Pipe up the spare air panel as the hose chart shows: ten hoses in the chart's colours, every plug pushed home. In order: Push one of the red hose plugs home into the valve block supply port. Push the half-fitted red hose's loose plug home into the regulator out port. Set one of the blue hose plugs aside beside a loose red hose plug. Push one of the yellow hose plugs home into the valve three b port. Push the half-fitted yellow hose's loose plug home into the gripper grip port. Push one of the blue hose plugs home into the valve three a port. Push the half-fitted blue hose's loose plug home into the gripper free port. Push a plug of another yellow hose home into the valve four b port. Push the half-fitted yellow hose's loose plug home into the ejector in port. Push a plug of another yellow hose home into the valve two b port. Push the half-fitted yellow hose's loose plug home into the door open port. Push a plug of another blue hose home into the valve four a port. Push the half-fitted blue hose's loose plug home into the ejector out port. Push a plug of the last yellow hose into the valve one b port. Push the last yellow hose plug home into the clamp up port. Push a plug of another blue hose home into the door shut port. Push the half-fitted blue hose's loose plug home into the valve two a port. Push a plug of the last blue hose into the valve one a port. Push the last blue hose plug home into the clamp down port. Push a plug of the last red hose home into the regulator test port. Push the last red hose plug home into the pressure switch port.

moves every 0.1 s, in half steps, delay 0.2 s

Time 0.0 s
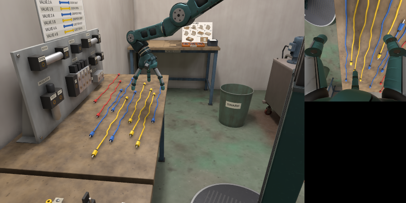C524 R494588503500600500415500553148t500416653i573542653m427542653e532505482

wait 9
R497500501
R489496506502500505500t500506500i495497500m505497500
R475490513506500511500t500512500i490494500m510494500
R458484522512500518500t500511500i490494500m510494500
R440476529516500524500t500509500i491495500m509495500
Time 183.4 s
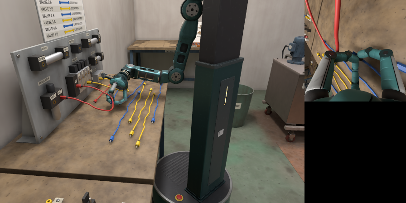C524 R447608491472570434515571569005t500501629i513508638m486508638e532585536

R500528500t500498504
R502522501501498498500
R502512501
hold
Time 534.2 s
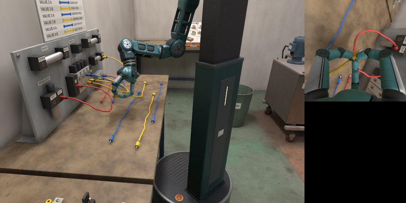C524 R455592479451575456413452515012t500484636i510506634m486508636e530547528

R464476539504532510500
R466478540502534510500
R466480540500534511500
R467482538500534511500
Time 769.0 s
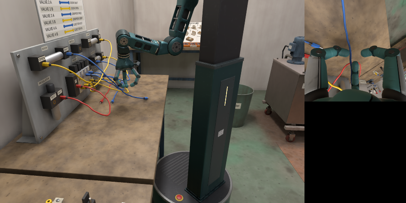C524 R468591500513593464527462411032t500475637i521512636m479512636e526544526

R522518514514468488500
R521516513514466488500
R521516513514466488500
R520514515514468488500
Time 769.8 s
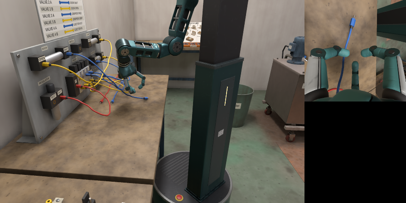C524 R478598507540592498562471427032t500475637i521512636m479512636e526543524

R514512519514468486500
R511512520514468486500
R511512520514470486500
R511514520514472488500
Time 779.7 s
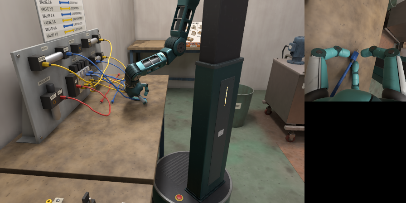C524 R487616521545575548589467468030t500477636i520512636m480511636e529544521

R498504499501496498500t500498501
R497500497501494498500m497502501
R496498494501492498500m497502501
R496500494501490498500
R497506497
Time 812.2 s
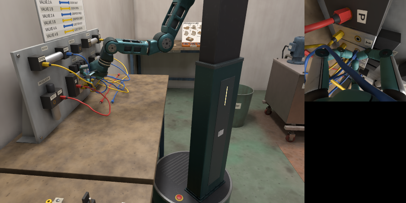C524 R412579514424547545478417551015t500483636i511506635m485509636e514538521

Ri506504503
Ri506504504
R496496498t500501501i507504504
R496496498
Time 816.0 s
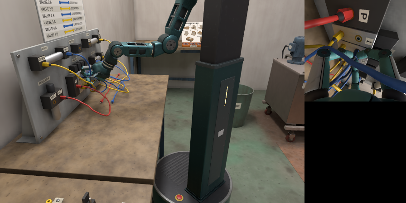C524 R412580515416539538482414548011t500485636i511506636m488507632e518541524

R478494500t500505498
Rt500506497i494497496m504498500
R479492498
R484492498i493496495m505497499
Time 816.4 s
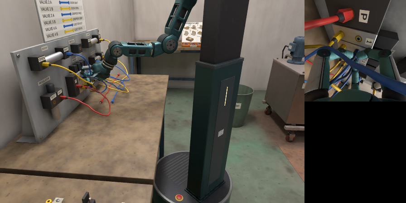C524 R412580514416539538481414548011t500485636i511506636m488507632e518541523

R494494498t500507496i492496495m506497499
R498494499
Rt500509495i492496495m507496498
R496496498t500509494i492495494m507496496
Rt500510494m508495496
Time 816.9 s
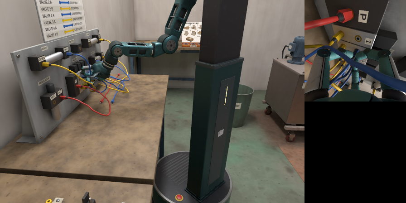C524 R412579514416539538482414548009t500485637i509505635m489507633e519541524

Rt500511493i491495493m509495494
Rt500509493i493496494m507496495
R498498499t500502496i500500498m501500498
R503498499t500493498i509505501m493504501
R504498500t500490500i513507502m490506502
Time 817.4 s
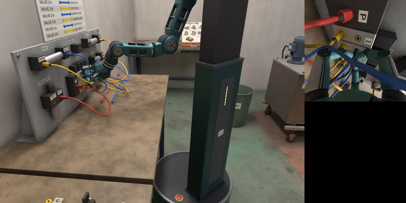C524 R412579514416539538482414548008t500485638i508505635m489507634e520541524

R509500499t500490501i512507503
R513500499t500495501
R519498497t500498500
R525494497
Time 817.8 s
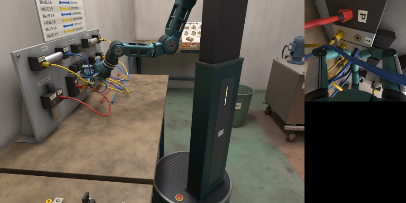C524 R413579514416538538482414548028t500477637i518511636m481511636e521542524

R533488499
R545480497504500500500
R551474497506500500500t500501500
R551468502507500499500
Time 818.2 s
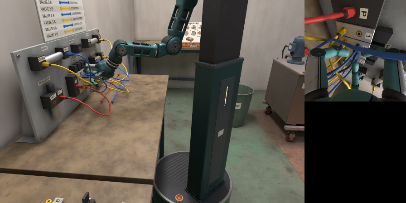C524 R418578514416538538482414548033t500475637i521512636m479512636e525543525

R548464505510500498500
R542462509513500499500
R539460510515502500500
R540460512518502499500
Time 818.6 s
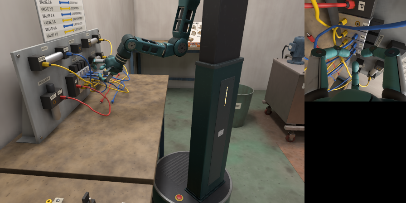C524 R430571514416537539481412543032t500476637i521512636m479512636e533545527

R536462513518500499500
R530468512514500497500
R520474508512502498500
R513482505
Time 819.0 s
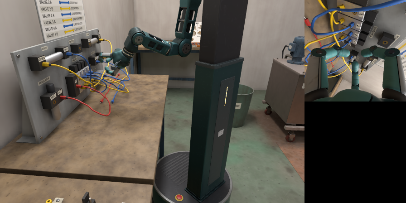C524 R438562517416533543480407531032t500476637i521512637m479512636e538546528

R507492503504500500500
hold
hold
hold
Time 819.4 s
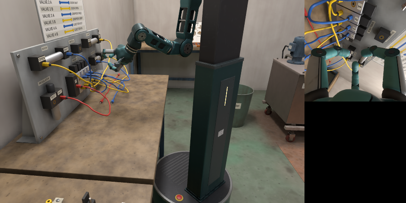C524 R442558518417531546479406526032t500476637i521512637m479512636e539546529

R499502517497506501500
R501504539495514502500
R504508564490520504500
R506512580487524505500
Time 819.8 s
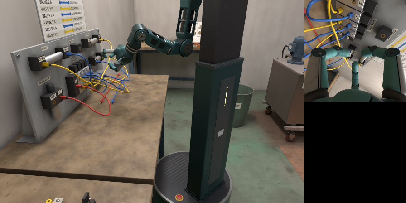C524 R442558521418531548481406528032t500476637i521512637m479512636e539546529

R513514590484530506500
R518514592484532506500
R519516590486532507500
R521516589486532507500
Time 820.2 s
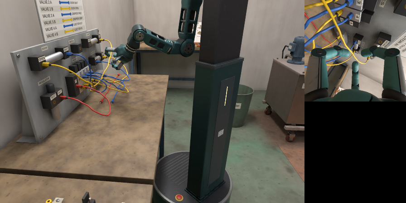C524 R444561539427534560491409540032t500476637i521512637m479512636e542547532

R526516584485530509500
R527514581485530509500
R531516578485532509500
R531514576487532510500
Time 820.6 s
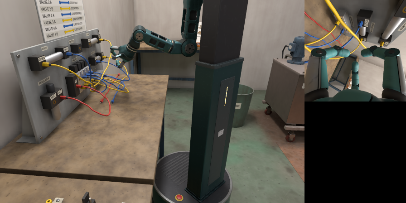C524 R449565558441537571507414551032t500476637i521512637m479512636e547547534

R532516574487530510500
R531518571487530510500
R532518570487530510500
R529518566489530511500
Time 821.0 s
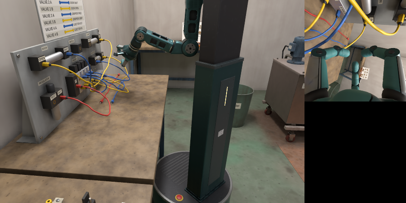C524 R456568575456542579526421556032t500476637i521512637m479512636e550547535

R527518565489530511500
R523518564489530511500
R517522563489528511500
R510526565491528511500
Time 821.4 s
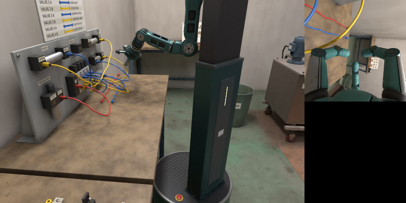C524 R463572590471546584544429555032t500476637i521512637m479512636e550547535

R503530566489528511500
R495532563487528510500
R487536562486526512500
R483540562486526512500
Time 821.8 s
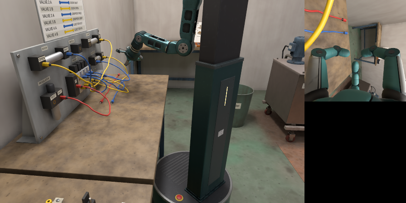C524 R465579605485552584561438549032t500476637i521512637m479512636e544547537

R478540562486526512500
R475538559484526513500
R474538558484526513500
R472536558484526513500
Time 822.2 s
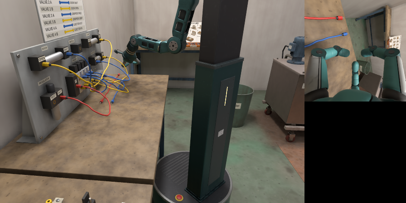C524 R461588618498560580575448541032t500476637i521512637m479512636e533545544

R470530550484524513500
R473524543484522513500
R479518535487518510500
R484512524491514507500
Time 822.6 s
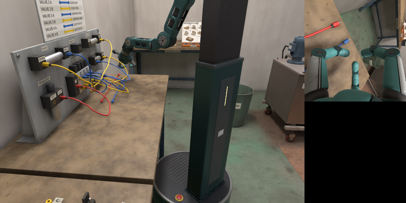C524 R455595630507569572587460530032t500476637i521512637m479512636e521540555

R489506515493510506500
R494504510496506505500
R496502505
hold
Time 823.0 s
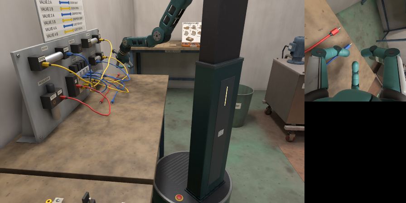C524 R452598635510574566591467524032t500476637i521512637m479512636e513535562

hold
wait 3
R501500498
hold
hold
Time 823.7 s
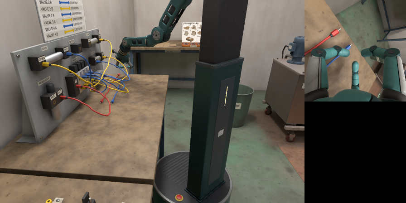C524 R451598635510575566592467523032t500476637i521512637m479512636e513534562

hold
R500504500
R500518500e499516502
R500532500e499534502
R502542501498500499500e500542500
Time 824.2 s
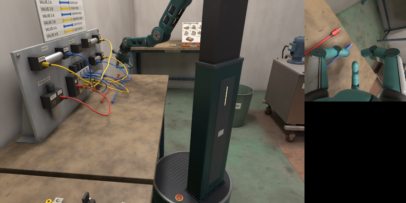C524 R451599635510575566592467523032t500476637i521512637m479512636e513534562

R500538500e500540500
R500526500e500530500
R500510500
hold
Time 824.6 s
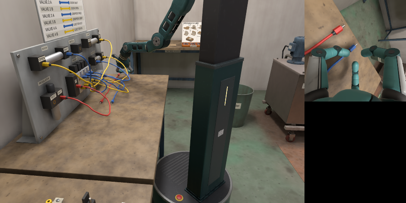C524 R451608635510575565591467524032t500476637i521512637m479512636e513542563

hold
hold
R500504504
R500508511
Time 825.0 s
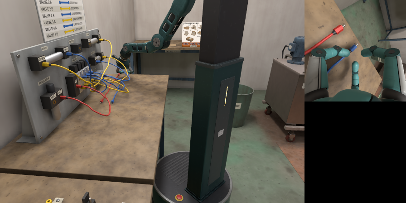C524 R451608635510575565591467524032t500476637i521512637m479512636e513543563

R502514516
R501520518
R501524518502498501500
R503524514
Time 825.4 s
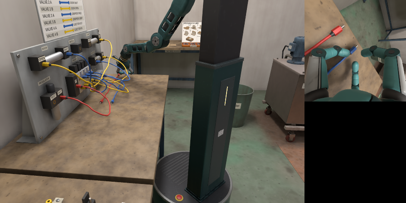C524 R452610638510575565591467524032t500476637i521512637m479512636e512542564

R500520511
R500518506
R500514504
R502510501
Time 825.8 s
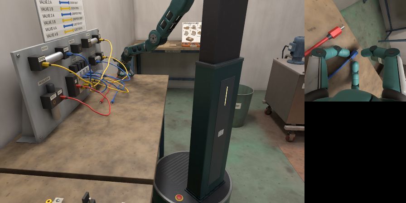C524 R452615640510575566591467524032t500476637i521512637m479512636e509539568

hold
Rm500500501
hold
Rt500499500
Rt500502500i498499500m502499501
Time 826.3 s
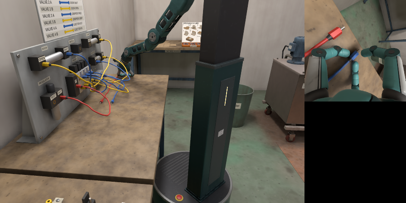C524 R452616641509575566591467524032t500476636i521512637m479512636e507537570

Rt500508500i493496500m507496500
Rt500511500i490494500m510494500
Rt500502499i496498498m504498498
Rt500505497i492495494m508496495
Rt500507495i491495492m510494492
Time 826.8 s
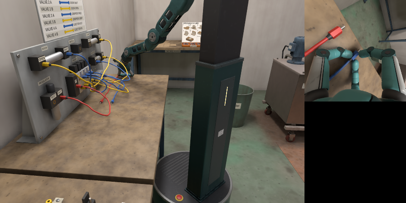C524 R452616641510575566591467524016t500484637i514508637m485508636e507537570

Rt500507496m509495494
Rt500508496i495497498m509495495
Rt500508495
R500504500
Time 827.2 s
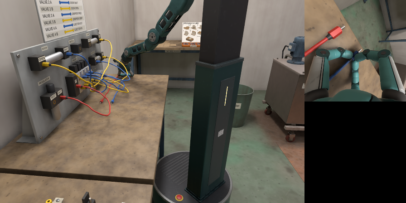C524 R452616641510575566591467524009t500484636i506503629m487508635e507537570

hold
hold
hold
hold
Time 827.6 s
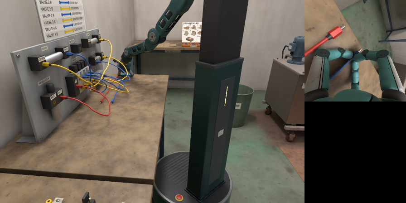C524 R452616641510575566591467524008t500484636i505503630m486508635e507537570

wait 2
R500498500
R500490500
R500478500t500506495i501501501m508495495
R500470500t500505496i503502502m506496496
R503472499t500504497i504502503m505497497
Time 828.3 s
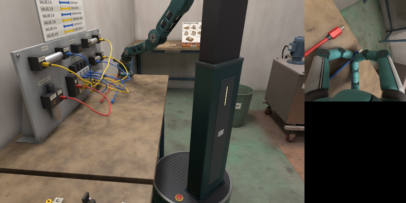C524 R452615641510575566591467524008t500485636i505503630m486508636e508538569

R501476498t500503498i504503503m503498498
R500486500
hold
hold
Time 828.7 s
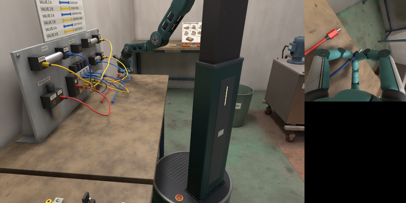C524 R452609640509575566591467524011t500485636i509505633m486508636e511541567

hold
hold
hold
hold
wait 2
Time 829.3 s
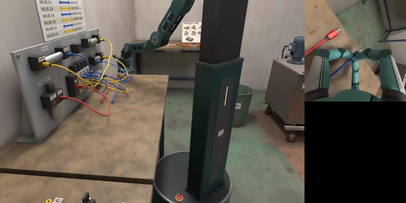C524 R452609641510575566591467524012t500485635i510506633m486508636e511541567

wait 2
R500510500
R500520500
R500524500498500499500
R500526500
R500520500
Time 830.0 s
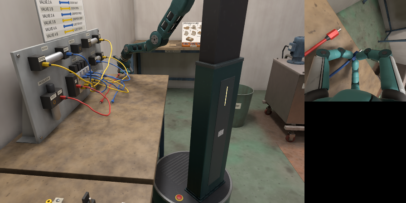C524 R452611641510575566591467524012t500485636i510506633m486508636e510540567

R501512498
R501506498
hold
hold
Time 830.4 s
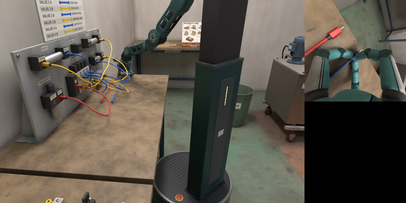C524 R452615641510575565591467524012t500485636i510506633m486508636e508538569

Rt500502499m503498498
Rt500501500m501499500
Rt500499500m499500500
Rt500499500i501501500m499501500
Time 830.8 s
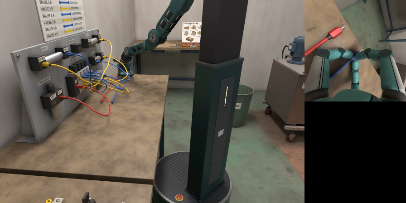C524 R452616641510575565591467524012t500485636i510506633m486508636e508538569

Rt500498499i502501500m498501499
Rt500497500i503502500m497501500
Rt500494500i507504501m495503500
Rt500494500i508505502m495503500
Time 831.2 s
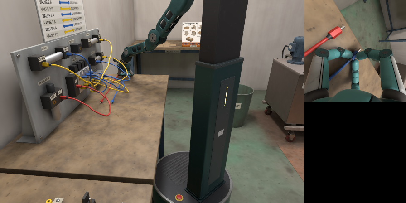C524 R452616641510575565591467524015t500483636i511506633m485509636e508538569

Rt500495500i507504502m496502500
Ri505503502
Rt500499501
hold
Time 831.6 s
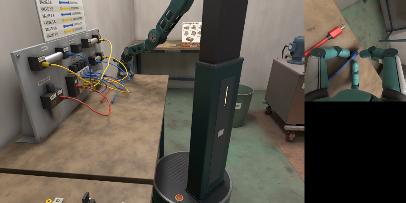C524 R452616641510575565591467524029t500476636i519511635m480512636e508538569

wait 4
R501502498
R499504497
R499506497
R501508498
Rm500500501
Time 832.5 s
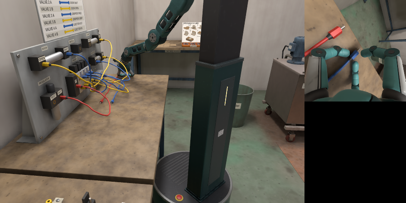C524 R452616641510575565591467524031t500476636i521512636m479512636e508538569

hold
Rt500499500
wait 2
Rt500505500i496498500m505497500
Rt500511500i491495500m509495500
Rt500501499i498499499m502499498
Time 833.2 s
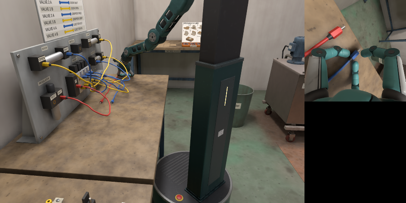C524 R452616640510575565591467524031t500477636i521512636m479512636e507537570

Rt500504498i494496496m506496496
Rt500506496i491495493m510494493
Rt500508497i490494494
hold
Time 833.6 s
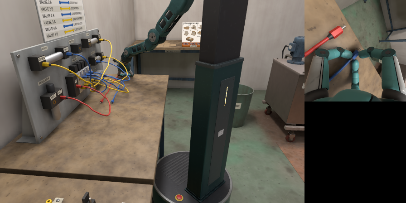C524 R452616640510575565591467524019t500482635i515509635m485509634e507537570

Rt500508495i497498499
Rm509495494
Ri500500501
hold
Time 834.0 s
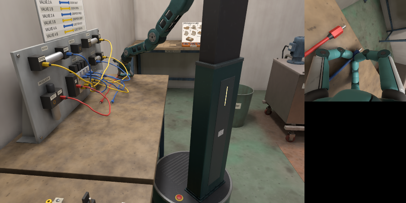C524 R452616640510575565591467524009t500484636i506503629m487508635e507537569

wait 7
R502498501
R502490501
R500478500t500506496i501501501m507496496
R500470500t500504497i504502503m504497498
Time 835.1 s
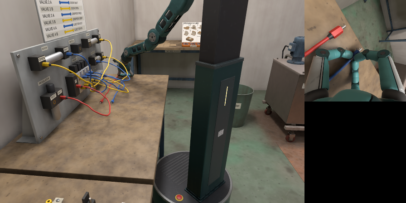C524 R452616640510575565591467524009t500484636i506503630m486508635e508537569

R500472500t500503498i505503504m503498499
R500476500m503498498
R500486500i502501501
R500496500
